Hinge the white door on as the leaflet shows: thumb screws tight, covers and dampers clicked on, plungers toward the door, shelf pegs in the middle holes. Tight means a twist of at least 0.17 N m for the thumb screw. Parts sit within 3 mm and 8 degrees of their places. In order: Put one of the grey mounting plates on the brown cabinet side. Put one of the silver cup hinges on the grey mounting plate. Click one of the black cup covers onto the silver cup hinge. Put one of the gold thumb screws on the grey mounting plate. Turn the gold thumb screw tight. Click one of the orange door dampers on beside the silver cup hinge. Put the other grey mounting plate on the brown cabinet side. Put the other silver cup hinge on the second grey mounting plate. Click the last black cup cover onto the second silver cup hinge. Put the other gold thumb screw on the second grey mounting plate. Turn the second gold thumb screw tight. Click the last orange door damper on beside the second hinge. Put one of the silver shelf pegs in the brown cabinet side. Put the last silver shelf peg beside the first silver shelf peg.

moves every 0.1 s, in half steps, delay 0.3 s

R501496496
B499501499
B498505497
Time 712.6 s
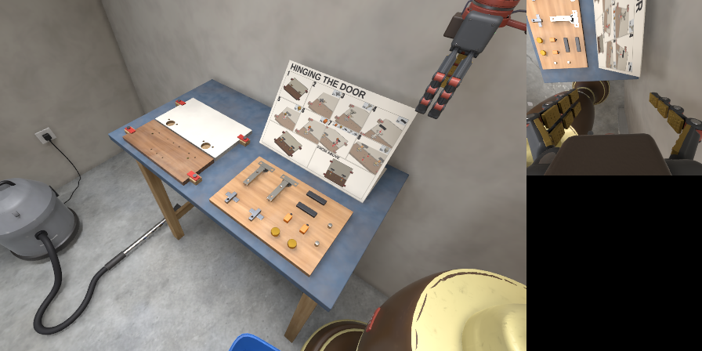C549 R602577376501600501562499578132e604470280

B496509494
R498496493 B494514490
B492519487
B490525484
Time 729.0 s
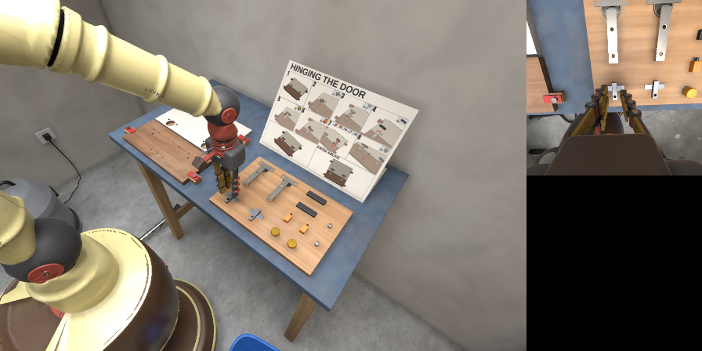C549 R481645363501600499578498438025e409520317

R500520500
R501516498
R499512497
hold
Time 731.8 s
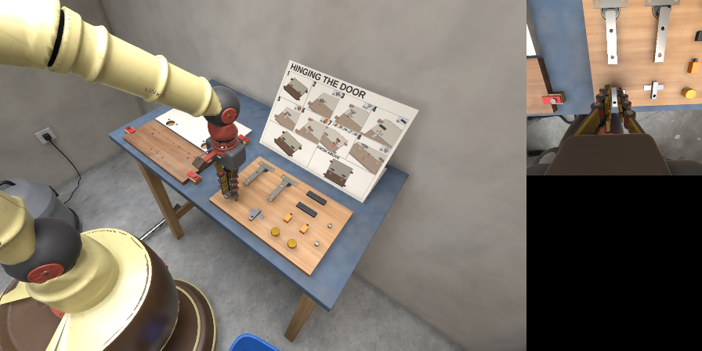C549 R482646364502600499578498438010e409520317

R473472525
R458478539
R441486553
R430490564501498503500
R420494573
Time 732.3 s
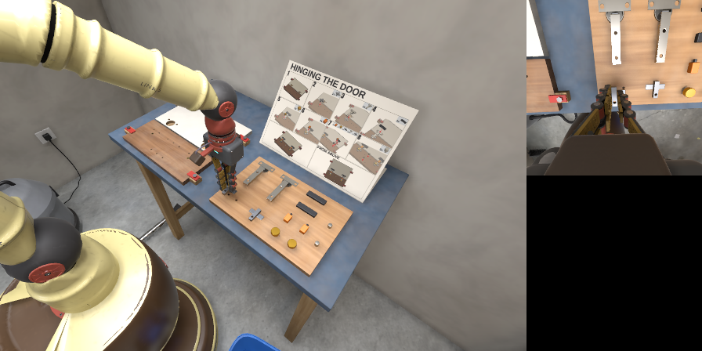C549 R479642366502600499578498438010e406520317

R416498581
R413498582
R413498582
R413496582
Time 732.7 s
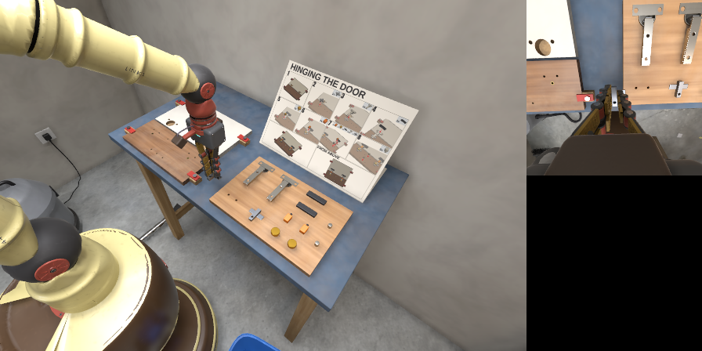C549 R466641379502600498579497438010e403519317

R413498582
R413498582
R414498580
R415498582
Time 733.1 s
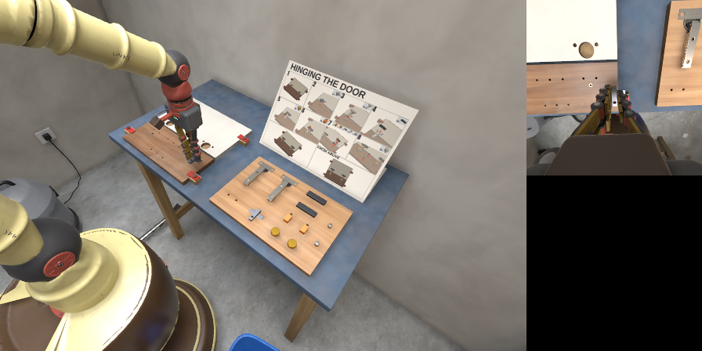C549 R449641396503600498579497439010e401520321

R415498582
R415498582
R414498580
R420502575
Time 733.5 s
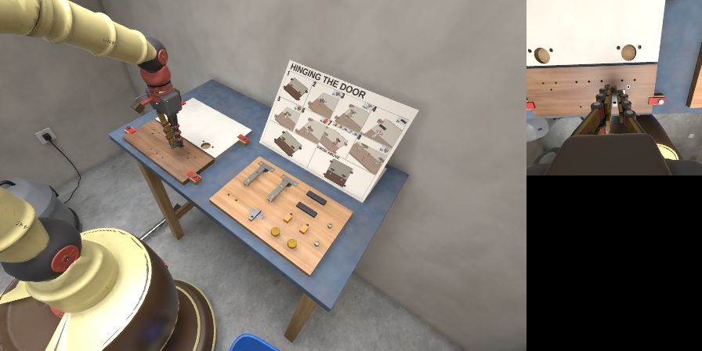C549 R431641412503600498579497439010e400521329

R428506570
R443514555
R458522541
R474526521
